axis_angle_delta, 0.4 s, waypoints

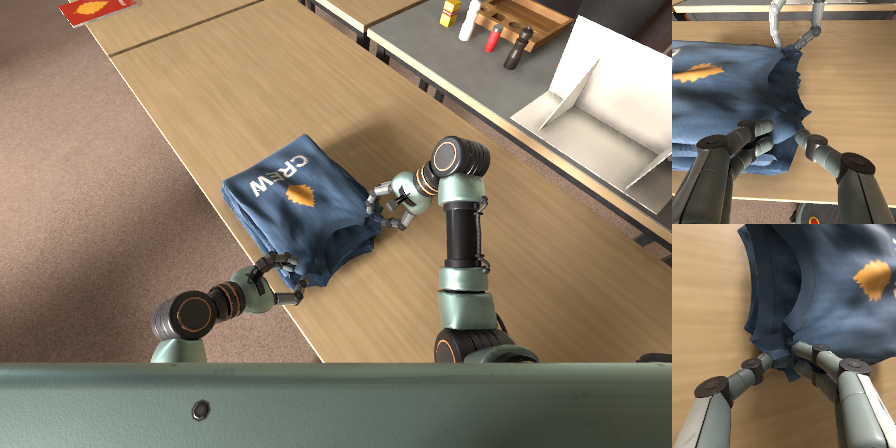R 493 -100 871, 9 46 -89, 72 58 38, 22, tips 0 -20 146, 12 19 147, -12 19 147. L 351 81 874, 53 -60 -60, -78 -62 -6, 23, tips 0 21 146, 12 -19 147, -12 -19 146. Base. Head 0 60. Camera 118 0 1481, 50 0 -87, 0 -100 0

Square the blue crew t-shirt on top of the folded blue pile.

right position: -0.3 -0.2 0.1; rotation: 0.65 0.63 0.42 0.8; gripper: 3.2; thumb: 0.0 -0.5 0.0; index: 0.0 0.5 0.0; middle: 0.0 0.5 0.0
left position: -0.4 -0.3 0.1; rotation: -0.75 -0.64 0.15 1.0; gripper: 3.1; thumb: 0.0 0.4 0.0; index: 0.0 -0.4 0.0; middle: 0.0 -0.4 0.0
base: 0.0 0.0 0.0
head: 0.0 -0.9
